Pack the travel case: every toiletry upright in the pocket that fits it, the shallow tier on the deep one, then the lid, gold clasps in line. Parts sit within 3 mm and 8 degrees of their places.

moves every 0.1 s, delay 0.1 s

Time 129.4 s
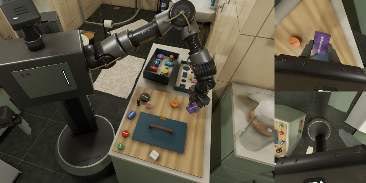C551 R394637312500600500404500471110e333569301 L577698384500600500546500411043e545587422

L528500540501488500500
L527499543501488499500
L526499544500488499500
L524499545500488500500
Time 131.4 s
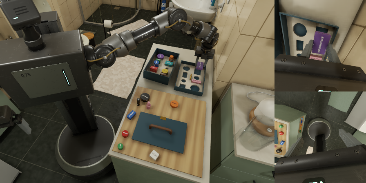C551 R394637312500600500404500471110e333569301 L605700473500600500595500470043e543606451

L501520500
L501519500
L501514499
L500508500
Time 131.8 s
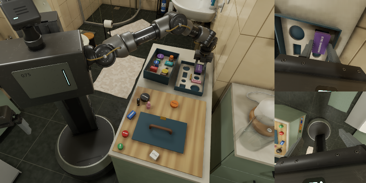C551 R394637312500600500404500471110e333569301 L606706473499600500595500470043e545612451

hold
hold
hold
L499500500500499499500
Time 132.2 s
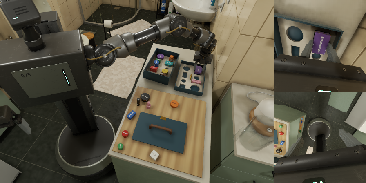C551 R394637312500600500404500471110e333569301 L606709473500600500595500470043e545614451

L499501501
L498501501
L498501500
L499501499
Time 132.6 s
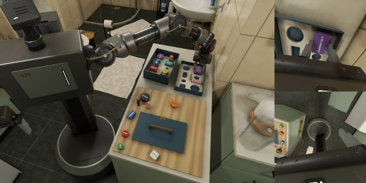C551 R394637312500600500404500471110e333569301 L606710473501600500596499470043e545613452

L500502499
L500504500
L499505500
L499505500
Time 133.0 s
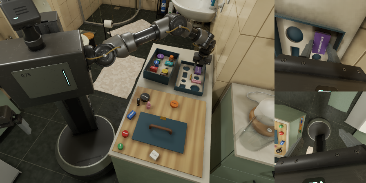C551 R394637312500600500404500471110e333569301 L605711473501600500596499470043e545614452

L499504500
hold
hold
hold
L500501500500499500514
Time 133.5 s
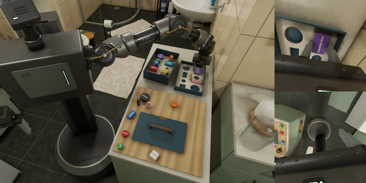C551 R394637312500600500404500471110e333569301 L605712473501600500595499470043e545615452

L500501500500499500506
L500501500500500500500
L500500500
hold
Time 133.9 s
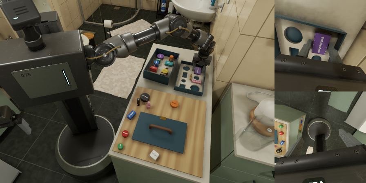C551 R394637312500600500404500471110e333569301 L605713473501600500596500471049e545615452

hold
hold
hold
L500497500
L500493500
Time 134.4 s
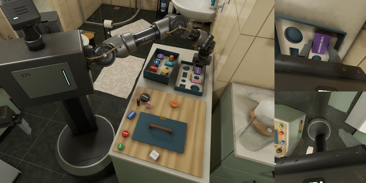C551 R394637312500600500404500471110e333569301 L605713473501600500596499471049e545615452

L500485499
L501479498
L501477499
L500478500
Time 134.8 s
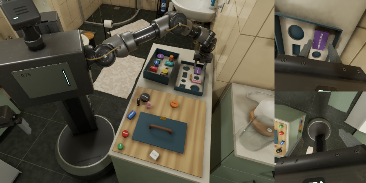C551 R394637312500600500404500471110e333569301 L606706473501600500596499471049e544611452

L498484498500501500500
L497491495500502500500
L495497487500505500500
L493499479500508500513
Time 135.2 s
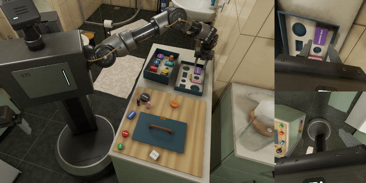C551 R394637312500600500404500471110e333569301 L605700471501600500595499469049e543605452

L489499468500510500500
L485499459500511501500
L481499454500512500500e496477490
L478500453500513500500
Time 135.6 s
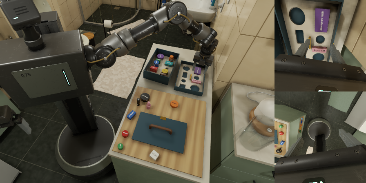C551 R394637312500600500404500471110e333569301 L600700457500600500589500455062e541598450

L475500453500513500500
L473499454499512501500
L471500455499512501500
L470502456500512500500
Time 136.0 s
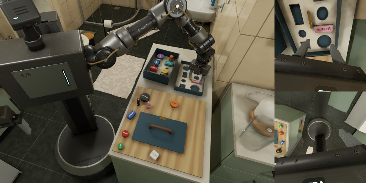C551 R394637312500600500404500471110e333569301 L590700437501600500580500439062e539590446

L469501457500513500500
L467500458500513501500
L464499459499513501500
L462499461499512500500
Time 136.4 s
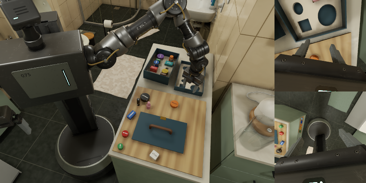C551 R394637312500600500404500471110e333569301 L578701421501600501569500427062e538585443

L462497466500512500500
L464497471500512501500
L469498478500511501500
L475499483500510501500
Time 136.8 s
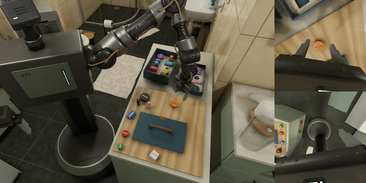C551 R394637312500600500404500471110e333569301 L561700406501600500553500415062e537582440

L484502490500506500500
L492507495499503500500
L497515497
L500522498
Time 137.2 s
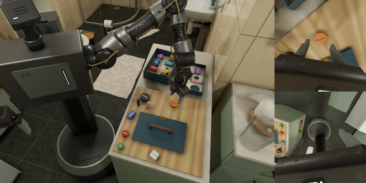C551 R394637312500600500404500471110e333569301 L555701402501600500546500411062e538583439

L500527499
L500526500
L499518501
L499510501
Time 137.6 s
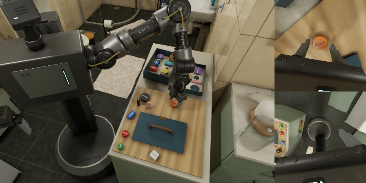C551 R394637312500600500404500471110e333569301 L555712401500600500546500411062e543591438

hold
hold
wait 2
L500500500500501500460
L500500500500501500460
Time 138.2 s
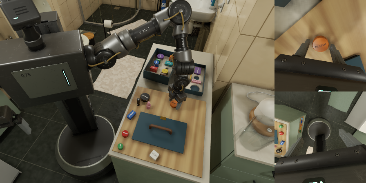C551 R394637312500600500404500471110e333569301 L555713402500600500546500411062e544593438

L500500500500500500460
L500500500500500500460
L500500500500500500490
L500500500500500500490
L500500500500500500490
hold
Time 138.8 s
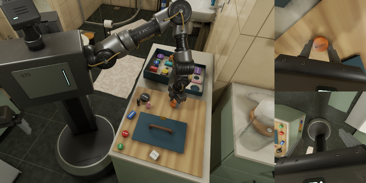C551 R394637312500600500404500471110e333569301 L555714402500600500546500411046e544593438

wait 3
L500496501
L501492501
L500483500
L500475499
L500470500
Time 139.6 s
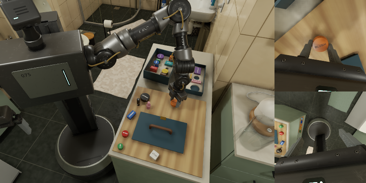C551 R394637312500600500404500471110e333569301 L556711402500600500546500411046e543591438

L500472501e486476500
L501479502
L504488505
L511495510
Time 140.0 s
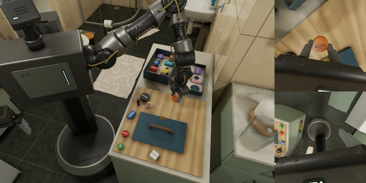C551 R394637312500600500404500471110e333569301 L556699402501600500546500411046e537581439

L518499517
L523500526
L526501532
L527500539
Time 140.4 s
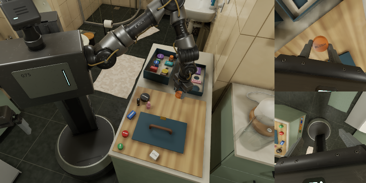C551 R394637312500600500404500471110e333569301 L561698407500600500546500411046e536580441

L528500544
L527500546
L525500546
L522499547
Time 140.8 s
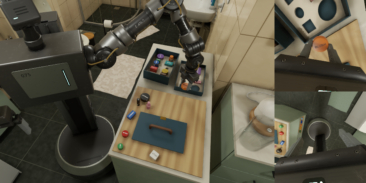C551 R394637312500600500404500471110e333569301 L572698424500600500546500411046e534581446

L519499549
L516501550
L514503551
L511503551
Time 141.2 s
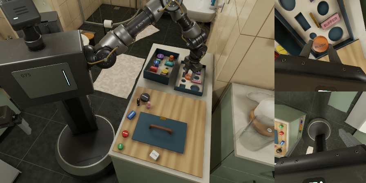C551 R394637312500600500404500471110e333569301 L581698444500600500546500411046e534584450

L508502552
L506502550
L505501546
L503501537
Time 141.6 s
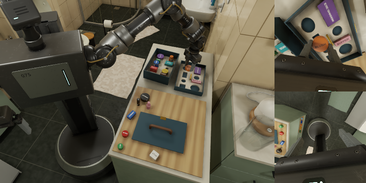C551 R394637312500600500404500471110e333569301 L585699465500600499545499411046e533589456

L501500528
L501502516
L500504509
L500511503
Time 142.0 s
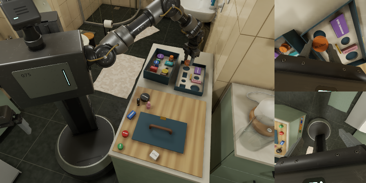C551 R394637312500600500404500471110e333569301 L587700480500600500546499411046e533593459

L500516500
L501521499
L501520500
L500515500
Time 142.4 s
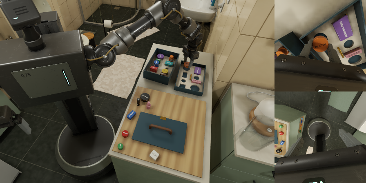C551 R394637312500600500404500471110e333569301 L587705481500600500546500411046e535597460

L500508500
L499503499
hold
hold
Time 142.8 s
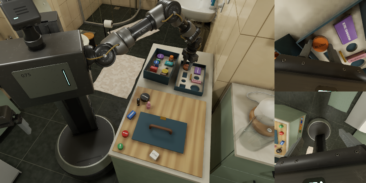C551 R394637312500600500404500471110e333569301 L587711481500600500546500411046e536600460

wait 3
L500500501
L500501501
L500503500
L500504499
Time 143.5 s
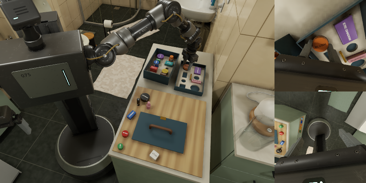C551 R394637312500600500404500471110e333569301 L587711481500600500546500411046e536601460

L500504499
L499503500
L499502501
hold
